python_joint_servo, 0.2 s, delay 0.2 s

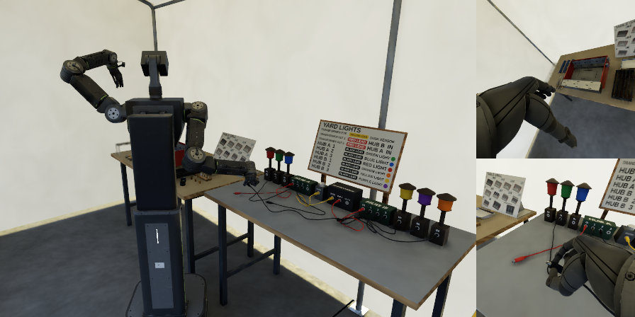R joints -56 -7 66 107 96 -56 -28, 50 -467 928, 42 36 -83, 66 -75 0, 2, tips 14 28 90, 17 47 92, 5 38 53, -8 36 47, -18 35 43. L joints -9 131 35 97 116 -70 30, 478 305 1445, 0 0 -100, -100 0 0, 81, tips 13 10 103, 18 -89 104, 3 -90 105, -11 -90 102, -24 -88 86. Torso joints 871. Base. Camera -1611 -324 1570, 96 -5 -28, -6 -100 0
right.servo_j([-0.978, -0.130, 1.159, 1.873, 1.681, -0.981, -0.490])
right.gripper.move(0.002)
right.move_thumb(0.014, 0.028, 0.090)
right.move_index(0.017, 0.047, 0.092)
right.move_middle(0.005, 0.038, 0.053)
right.move_ring(-0.008, 0.036, 0.047)
right.move_little(-0.018, 0.035, 0.043)
left.servo_j([-0.150, 2.281, 0.605, 1.698, 2.030, -1.223, 0.517])
left.gripper.move(0.081)
left.move_thumb(0.013, 0.010, 0.103)
left.move_index(0.018, -0.089, 0.104)
left.move_middle(0.003, -0.090, 0.105)
left.move_ring(-0.011, -0.090, 0.102)
left.move_little(-0.024, -0.088, 0.086)
torso.move(0.871)
base.move(0.000, 0.000, 0.000)

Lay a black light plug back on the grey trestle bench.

right.servo_j([-1.010, -0.056, 0.946, 1.710, 1.750, -0.774, -0.718])
right.gripper.move(0.000)
right.move_thumb(0.016, 0.036, 0.087)
right.move_index(0.017, 0.038, 0.086)
left.servo_j([-0.150, 2.282, 0.606, 1.696, 2.031, -1.224, 0.516])
